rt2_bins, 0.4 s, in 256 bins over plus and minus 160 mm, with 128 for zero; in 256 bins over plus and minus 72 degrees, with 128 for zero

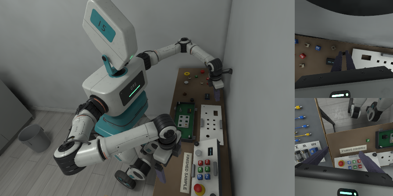R 467 -229 170, 0 0 -100, 0 100 0, 128. L 492 362 45, 12 8 -99, 57 -82 0, 15. Base. Camera 664 -516 868, -48 57 -67, 84 53 -16

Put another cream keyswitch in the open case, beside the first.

0 128 128 128 128 128 128 0 96 58 158 128 128 118 240 128 128 128
